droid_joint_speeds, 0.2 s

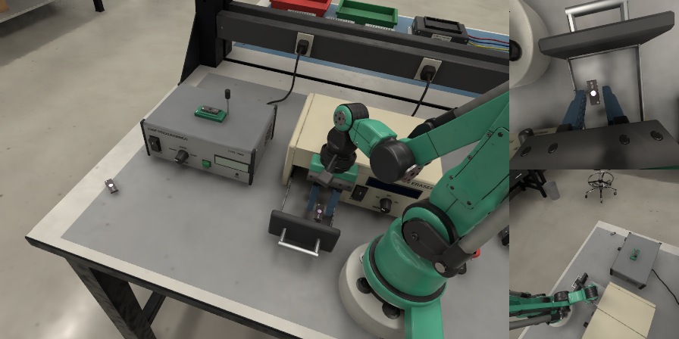R joints 46 -2 151 8 98 44, 132 -101 54, 1 21 -98, 100 0 1, 24. Camera 167 282 504, 17 -68 -72, -95 -31 7

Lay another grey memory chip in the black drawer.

[0.00, -0.43, -0.52, 0.00, 0.01, 0.01, 0.69]
